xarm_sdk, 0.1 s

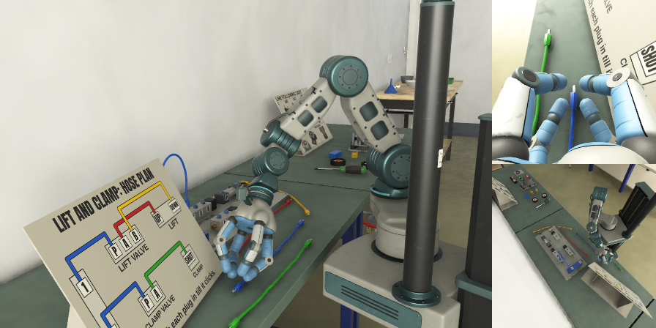R 242 356 47, -28 64 -71, 85 -17 -50, 32, tips 0 -26 157, 23 0 156, 0 25 156, -25 0 157. Base. Camera -464 916 521, 74 -62 -26, -65 -76 -3
arm.set_servo_cartesian([242.4, 355.7, 46.9, -145.1, -30.1, 59.4])
arm.set_gripper_position(172)
arm.move_thumb(0.0, -26.1, 156.9)
arm.move_index(23.5, 0.0, 156.3)
arm.move_middle(0.0, 25.3, 156.5)
arm.move_ring(-24.9, 0.0, 156.5)
base.move(0.0, 0.0, 0.0)

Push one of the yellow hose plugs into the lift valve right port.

arm.set_servo_cartesian([242.9, 355.8, 71.8, -145.1, -30.1, 59.4])
arm.set_gripper_position(211)
arm.move_thumb(0.0, -30.8, 157.7)
arm.move_index(30.5, 0.0, 157.7)
arm.move_middle(0.0, 30.3, 157.7)
arm.move_ring(-31.1, 0.0, 157.9)
base.move(0.1, 0.0, 0.0)
